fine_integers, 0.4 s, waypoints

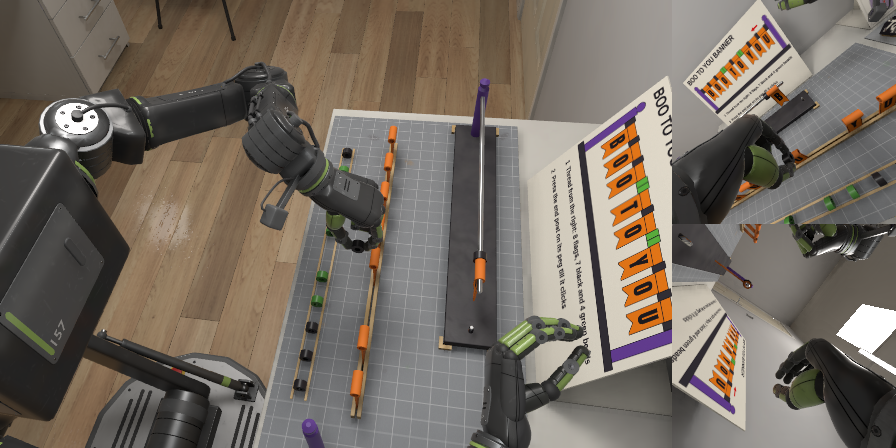R 735 7 238, 83 55 11, -56 79 27, 6, tips 15 36 124, 21 58 125, 4 58 125, -13 58 122, -28 60 109. L 461 184 133, -1 0 -100, -100 -1 1, 5, tips 15 -33 124, 16 -61 125, 7 -45 63, -10 -43 56, -22 -42 51. Base. Camera 561 -283 844, -16 57 -81, 98 17 -7
73458,744,23791,-2317,14758,6958,624,1516,3640,12450,2100,5754,12522,403,5775,12480,-1252,5826,12202,-2753,6031,10926,46097,18431,13270,22248,-22116,-65,541,1517,-3274,12419,1553,-6132,12483,680,-4498,6266,-1005,-4342,5573,-2184,-4191,5065,0,0,0

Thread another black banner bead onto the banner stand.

73432,692,23806,-2330,14758,6959,655,1515,3643,12452,2099,5698,12567,405,5781,12478,-1253,5820,12204,-2746,6027,10927,59015,10296,13763,22288,-22142,20,0,1639,-4329,12097,1743,-5149,12158,673,-4516,6335,-1017,-4369,5554,-2134,-4154,5126,-3,3,0
